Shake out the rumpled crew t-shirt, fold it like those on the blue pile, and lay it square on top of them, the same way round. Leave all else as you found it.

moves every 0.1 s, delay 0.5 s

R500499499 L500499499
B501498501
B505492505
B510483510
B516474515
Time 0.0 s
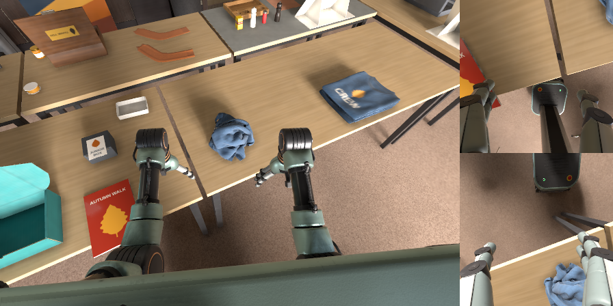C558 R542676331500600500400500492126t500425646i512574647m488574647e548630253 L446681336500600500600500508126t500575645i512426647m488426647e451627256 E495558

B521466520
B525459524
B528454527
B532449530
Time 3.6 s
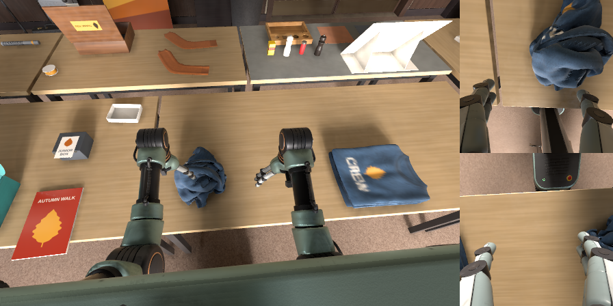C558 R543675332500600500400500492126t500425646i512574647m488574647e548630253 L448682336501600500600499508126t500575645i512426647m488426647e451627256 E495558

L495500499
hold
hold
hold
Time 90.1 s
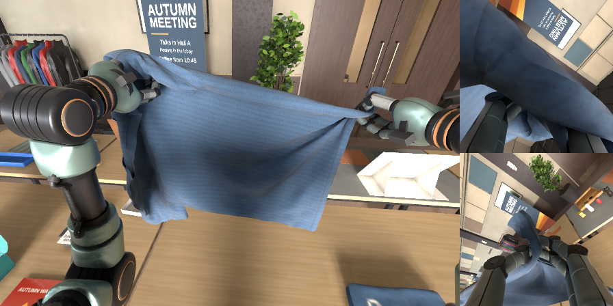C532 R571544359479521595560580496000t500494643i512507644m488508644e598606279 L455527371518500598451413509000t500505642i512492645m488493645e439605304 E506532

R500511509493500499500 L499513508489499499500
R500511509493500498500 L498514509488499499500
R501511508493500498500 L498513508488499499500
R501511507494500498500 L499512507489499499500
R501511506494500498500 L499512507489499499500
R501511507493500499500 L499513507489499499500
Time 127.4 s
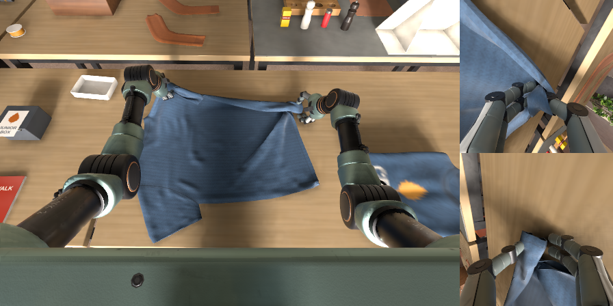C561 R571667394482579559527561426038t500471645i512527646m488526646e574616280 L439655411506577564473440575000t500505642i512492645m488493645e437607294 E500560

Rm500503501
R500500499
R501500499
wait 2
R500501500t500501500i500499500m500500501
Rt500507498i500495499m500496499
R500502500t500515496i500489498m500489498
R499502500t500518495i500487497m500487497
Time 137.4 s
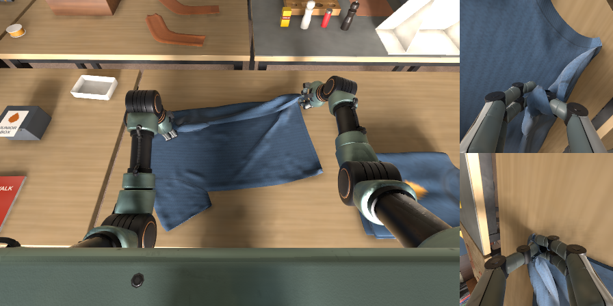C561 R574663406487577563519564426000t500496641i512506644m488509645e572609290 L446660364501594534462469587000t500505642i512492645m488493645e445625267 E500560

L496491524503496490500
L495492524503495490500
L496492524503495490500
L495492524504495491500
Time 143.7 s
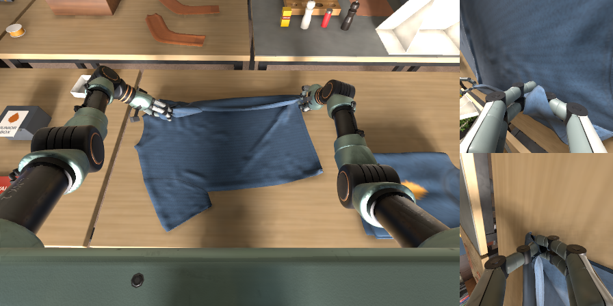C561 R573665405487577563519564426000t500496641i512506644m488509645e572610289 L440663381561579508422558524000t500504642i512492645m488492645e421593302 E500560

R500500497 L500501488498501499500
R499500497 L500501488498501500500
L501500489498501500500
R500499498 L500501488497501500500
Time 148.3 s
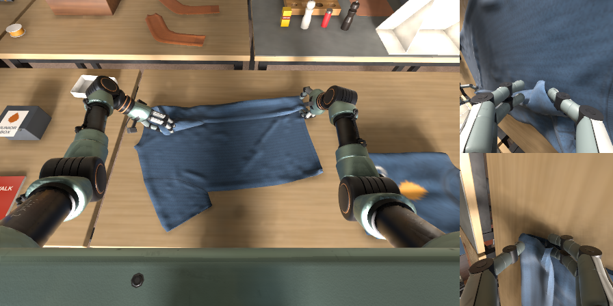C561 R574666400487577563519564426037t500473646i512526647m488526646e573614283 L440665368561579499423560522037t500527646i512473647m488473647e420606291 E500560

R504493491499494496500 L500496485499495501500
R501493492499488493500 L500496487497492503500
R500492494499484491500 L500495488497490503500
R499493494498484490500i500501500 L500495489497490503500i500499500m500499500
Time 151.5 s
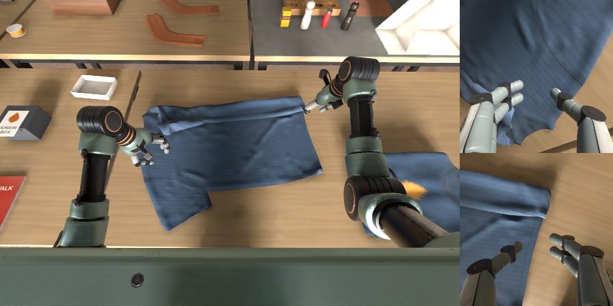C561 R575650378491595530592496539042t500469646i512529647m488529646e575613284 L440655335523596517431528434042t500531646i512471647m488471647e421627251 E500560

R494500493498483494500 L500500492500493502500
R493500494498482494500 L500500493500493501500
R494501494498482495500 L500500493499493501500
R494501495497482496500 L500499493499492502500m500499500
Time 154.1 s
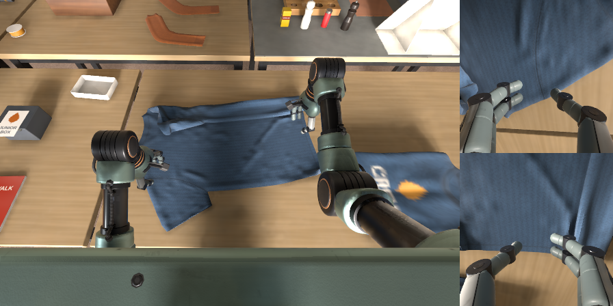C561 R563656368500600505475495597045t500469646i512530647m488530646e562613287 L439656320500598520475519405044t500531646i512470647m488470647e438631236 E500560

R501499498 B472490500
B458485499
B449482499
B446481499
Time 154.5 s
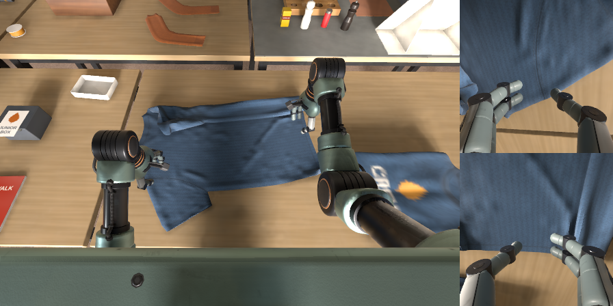C561 R563656368500600505475495597045t500469646i512530647m488530646e562613287 L439657320500598520475519405044t500531646i512470647m488470647e438631236 E500560

B446481499
B454484499
B464487500
B477492500
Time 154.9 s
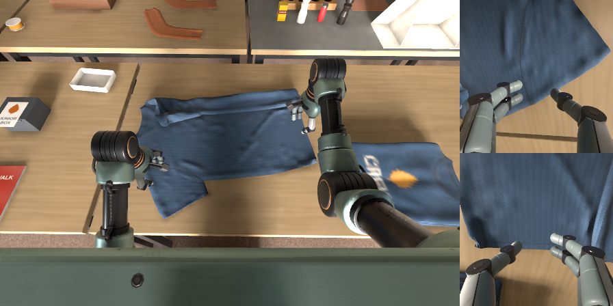C561 R563656367500600505475495597045t500469646i512530647m488530646e561613287 L440657319500598519475519405044t500531646i512470647m488470647e438631236 E500560

hold
R498500502
hold
hold
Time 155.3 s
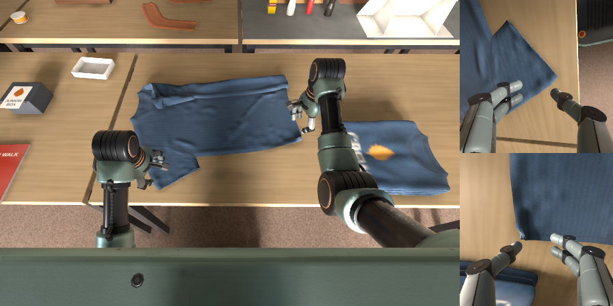C561 R563656369500600505475495597045t500469646i512530647m488530646e561613290 L439656321500598520475519405044t500531646i512470647m488470647e437631239 E500560

hold
hold
hold
hold
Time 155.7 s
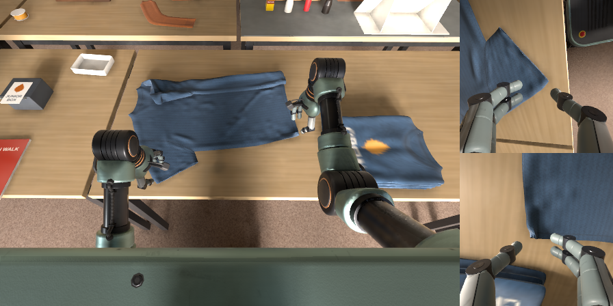C561 R563656368500600505475495597045t500469646i512530647m488530646e562613287 L439657321500598520475519405044t500531646i512470647m488470647e439631236 E500560

hold
hold
R498506496 L499506498498500500500
R496514493 L498513497496500500500
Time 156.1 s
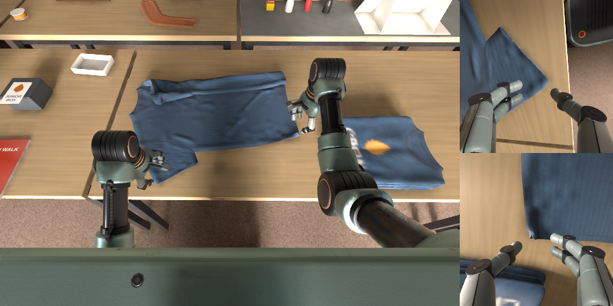C561 R563656368500600505475495597045t500469646i512530647m488530646e561613287 L439656321500598520475519405044t500531646i512470647m488470647e438631236 E500560

R495517492 L497516497495500500500
R495515493 L497515497495500500500
R496513494 L498514498495499500500
R497513495 L499513498495499500500
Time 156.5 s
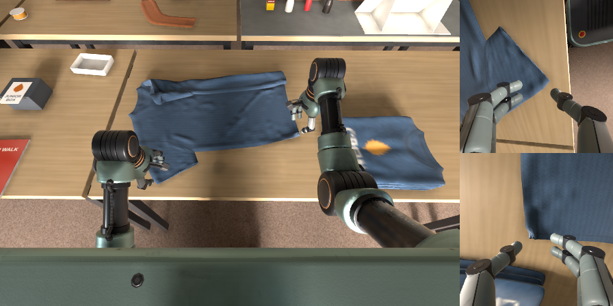C561 R563656368500600505475495597045t500469646i512530647m488530646e562613287 L439657320500598520475519405044t500531646i512470647m488470647e438631236 E500560

R498511496 L499511498496500500500
R499510497 L500509499496500500500
R500508498500499500500 L500508499
R500508499 L500507499499500500500
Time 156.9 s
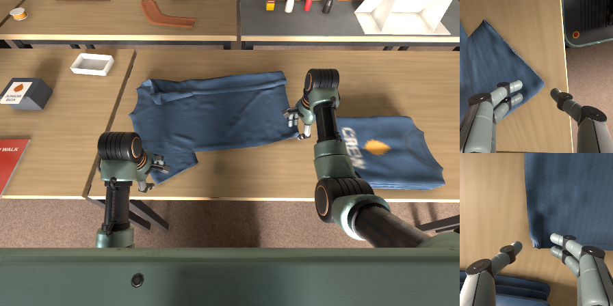C561 R561664365500600505475495597045t500469646i512530647m488530646e560616284 L438664319500599512475512404044t500531646i512470647m488470647e437631237 E500560

R500506499 L500507499
R500506499 L500506500
L500506500t500501500
R500506500
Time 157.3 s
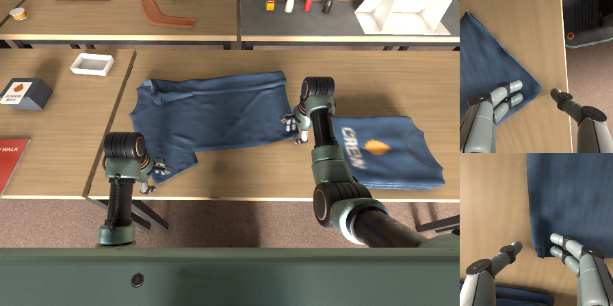C561 R560669364500600505475495597045t500469646i512530647m488530646e560617282 L438669319500600506475505403044t500531646i512470647m488470647e437631239 E500560

L500506500
R500506499 Lt500501501
Lm500499499
R500504499t500499501 L500504500
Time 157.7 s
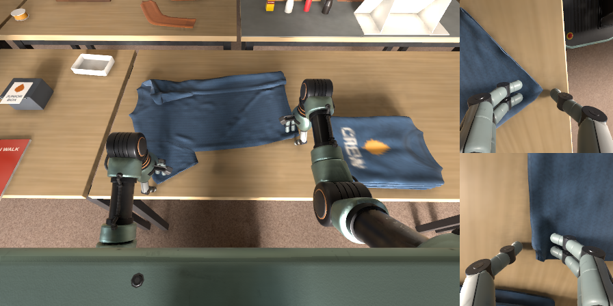C561 R560670365500600505474495597044t500469645i512530647m488530646e559617283 L438670320500600505475505403044t500531645i512469647m488470647e437631240 E500560

R500502499t500502501i500497500m500498500 L500503500t500498501i500503500m500502500
Rt500503500m500497500 Lt500497500i500504499m500504500
Rt500509498i500493498m500493499 Lt500491498i500507498m500508499
Rt500514497i500490498m500490498 L500503499t500484496i500511497m500512497
R500502500i500491498 Lt500486497i500509498m500509498
R500501500t500511497i500491498m500491498 Lt500487497i500510498m500510498
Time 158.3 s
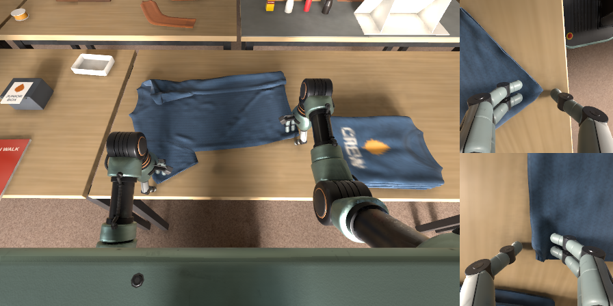C561 R560670365500600504474496597045t500469645i512530647m488530646e559616284 L438670320500600505475504403044t500531645i512469647m488470646e437631241 E500560

R500500499t500495503i500503502m500503502 L500500499t500505503i500498502m500497502
R500500499t500497502i500501501m500501501 L500500499t500503503i500498502m500498502
Rt500501501i500499501m500499501 L500500500t500499501i500501501m500501501
R500501500t500508498i500494499m500494499 Lt500494498i500505499m500506499
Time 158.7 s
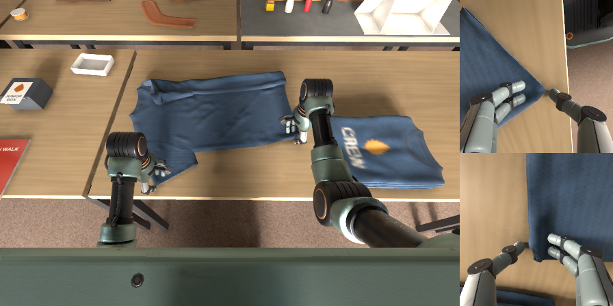C561 R560670365500600504474496597036t500473645i512526646m488526646e559617283 L438670320500600504475504403036t500528644i512474646m488475646e437631240 E500560

R499501501t500510497i500492498m500492498 L501502501t500491497i500507498m500508498
R499501501t500514494i500488496m500488496 L501501501t500489496i500509498m500510497
R500501501t500513495i500488497m500488497 L501501500t500489496i500510498m500510497
R500500501 L500501500t500489496i500510497m500510497
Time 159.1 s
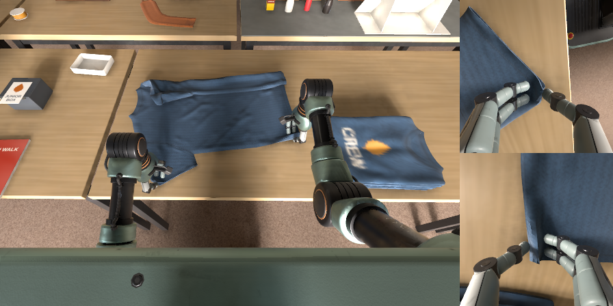C561 R560670365500600505474495597023t500481644i512521646m488521646e560617282 L438670320500600505475505403021t500518644i512480645m488481645e437631239 E500560

Rt500508497i500491498m500491498 L500500500t500491496i500510497m500509497
R499500500t500509496m500491497 L500500501t500492497i500508498
R499500501t500512494i500490496m500489496 Lt500489496i500510497m500511497
Rt500514493i500489495m500488495 L500500501t500487493i500512495m500513495
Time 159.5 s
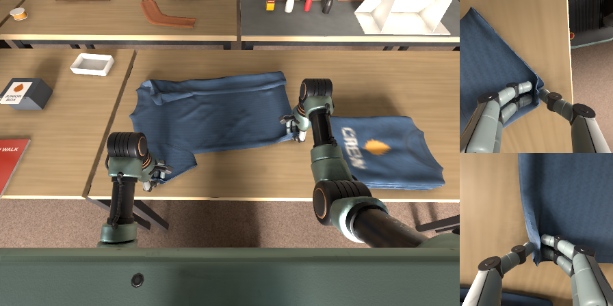C561 R560671365500600505474495597006t500491641i512514644m488513644e559616283 L438671320500600505475505403006t500510641i512486644m488487644e437631240 E500560

Rt500513494i500489496 Lt500487493i500512495
R500500500m500489496 Lt500488494i500511496m500512495
Rt500514493i500488495m500487495 Lt500486493i500512495m500513494
Rt500516491i500486494m500486494 Lt500485492i500513494m500514494
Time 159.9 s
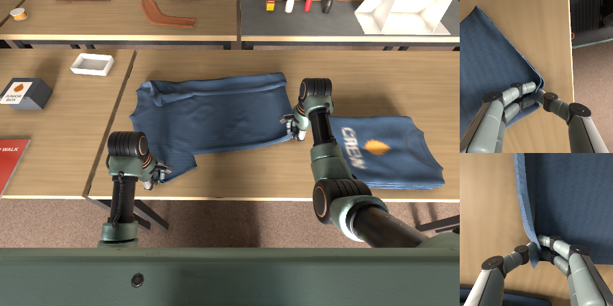C561 R560671366500600505474495597000t500494641i512509643m488510644e559616283 L438671321500600505475505403000t500505640i512491643m488492643e437631240 E500560

Rt500517491m500485494 L500501500t500484491i500514494m500515493
hold
Rt500517490i500485493m500485493 Lt500484491
hold
Rt500518490
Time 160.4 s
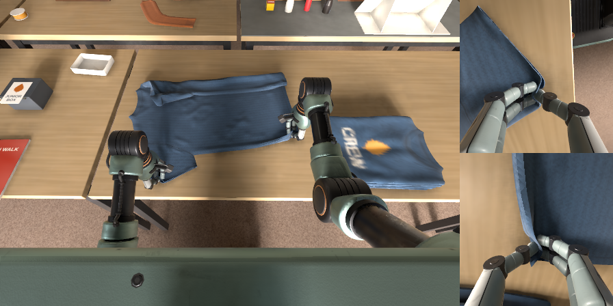C561 R560671367500600505474495597000t500495641i512508644m488508644e559615284 L438671321500600505475505403000t500504641i512493644m488493644e437631241 E500560

Lm500516493
hold
Rm500484493
Ri500484493 Lt500483491
hold
Li500514493
Rm500484492 Lt500483490
Lm500517492
R500499499 L500499500
R500495498 L500495500
R500492497i500484492 L500492500i500515493
R500491497t500518489 L500491499
R501493495501501500500 L500492498501500500500
R501495493503503500500 L500494498503499500500
R501496490504504500500 L500496497504499500500
R501496486504503500500 L500497496504499500500
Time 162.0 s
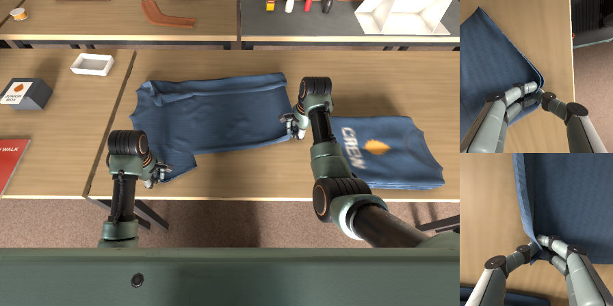C561 R560670366500600505474495597000t500496642i512507645m488508645e559616284 L438670321500600505475505403000t500504641i512493644m488492645e438631241 E500560

R502497483504503500500 L499498495504499500500
R502497480504504501500 L499498495504499500500
R503498477503504501500 L499498493504500500500
R503498475503504500500 L499498492504500499500
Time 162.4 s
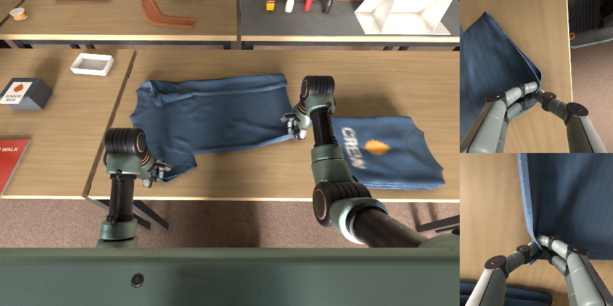C561 R560667365500600506475494597000t500496642i512507645m488508645e559617281 L438667321500600506475506403000t500504641i512494644m488493645e437631240 E500560

R503499472504504500500 L499498492504499499500
R503499470504504501500 L499499491504499500500
R503499476503503501500 L499499492503499500500
R502499488
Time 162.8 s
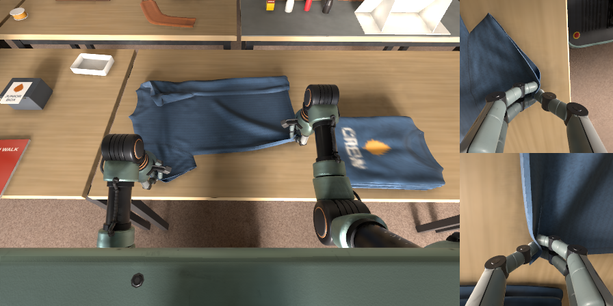C561 R560666358500599513481487597000t500496642i512507645m488508645e560623272 L438666320500599513477512403000t500504641i512494644m488493645e437631236 E500560

hold
R500500500
hold
hold
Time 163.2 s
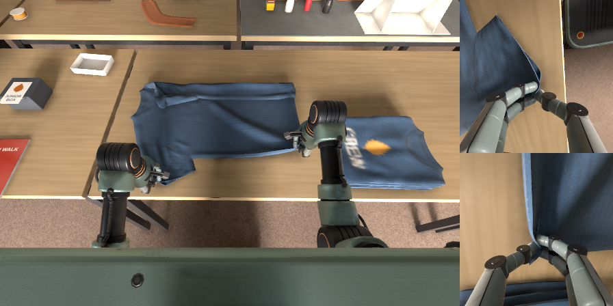C561 R562666347500598518487482597000t500496642i512507645m488508645e562628259 L438666317500598518478518404000t500504641i512494644m488493645e435630230 E500560

hold
hold
hold
B498500500
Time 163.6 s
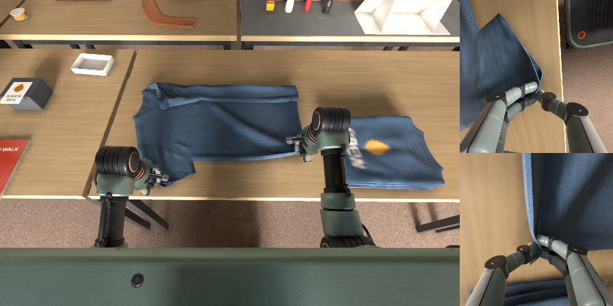C561 R562666344500598520489481597000t500496642i512507645m488507645e562628256 L437666316500598519479519404000t500504641i512494644m488493645e435630228 E500560

B489501500
B475503500
B461505500
B449506500
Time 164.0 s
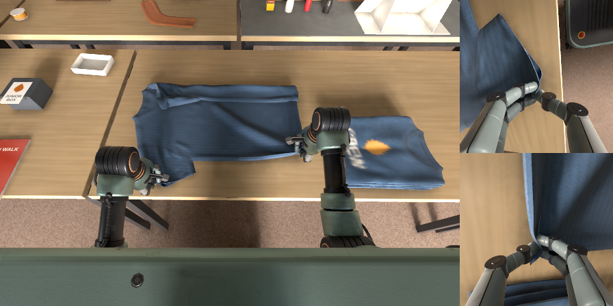C561 R562666344500598519489481597000t500496642i512507645m488507645e562629256 L438666316500598519479519404000t500504641i512494644m488493645e435630228 E500560

B443507500
B442507501
Rm500484492 B446506501
B456505500
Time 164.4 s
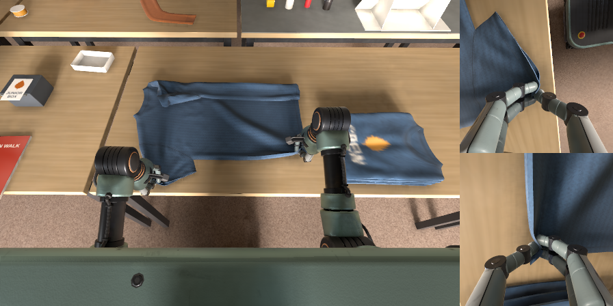C561 R562666343500598519489481598000t500496642i512507645m488507645e562628253 L437666315500598519479518404000t500504641i512494644m488493645e434630226 E500560

B468504500
B483502500
hold
hold
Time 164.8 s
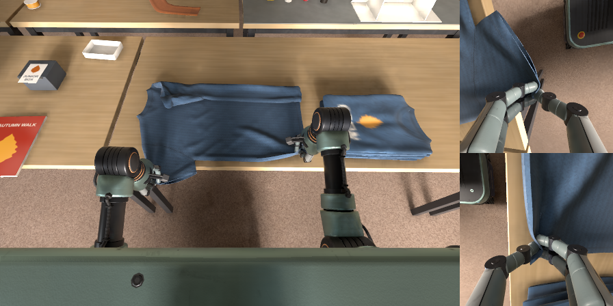C561 R562665344500598520489480597000t500496642i512507645m488507645e563629259 L438666316500598520479519404000t500504641i512494644m488493645e435630232 E500560

hold
hold
hold
hold
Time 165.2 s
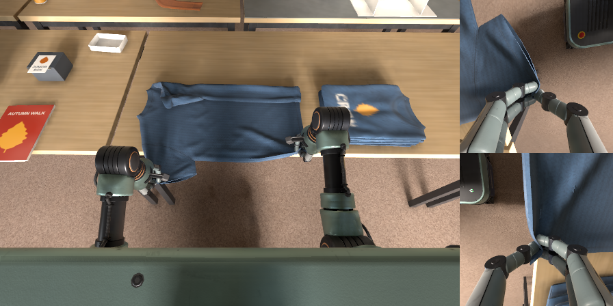C560 R562665345500598520489480597000t500496642i512507645m488507645e562629258 L438666317501598520479520404000t500504641i512494644m488493645e435630231 E500560

hold
hold
hold
hold
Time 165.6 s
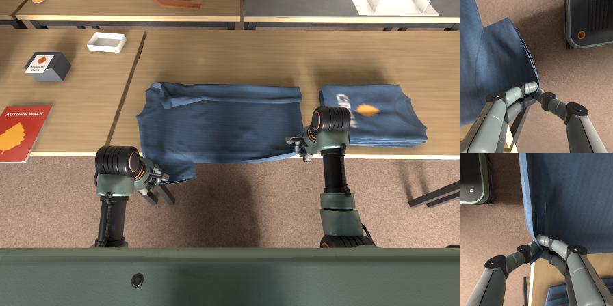C561 R562666344500598519489481597000t500496642i512507645m488507645e562628255 L438666316500598519479519404000t500504641i512494644m488493645e435630228 E500560

hold
hold
hold
L500498500
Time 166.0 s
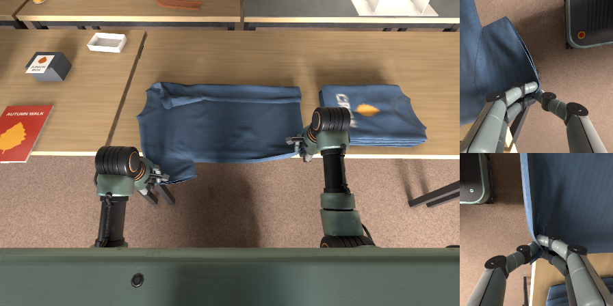C561 R562666344500598519489481597000t500496642i512507645m488507645e562628256 L438666316500598519479519404000t500504641i512494644m488493645e435630228 E500560

R500498499 L500488501501499500500
R500496499 L500478503503498500500
R500495499 L500474506504498499500
R500495500 L500475508503498499500
R500495500 L500476510503498500500
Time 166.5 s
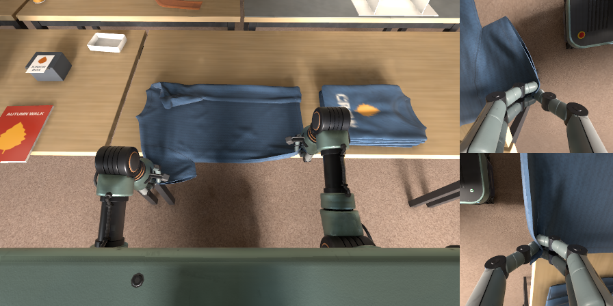C561 R562666344500598519489481597000t500496642i512507645m488507645e562629256 L438666316500598519479519404000t500504641i512494644m488493645e435630228 E500560

R500495499 L501477512503498500500
R501496499 L501479514503498499500
R501496499 L501481515503497499500
R500495500499501500500 L501481518
